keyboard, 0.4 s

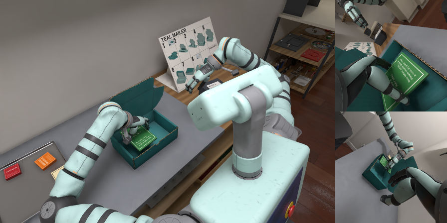R 110 532 698, -26 96 14, -81 -14 -56, 36, tips 12 15 104, 17 64 105, 4 64 105. L -117 639 553, -10 99 11, -70 1 -71, 81, tips 14 12 103, 18 -86 105, 3 -88 104. Base. Camera 1575, 0 68 73, 100 0 0

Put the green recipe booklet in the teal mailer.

L> d1 f36 w4 x9 thumb -2 0 0
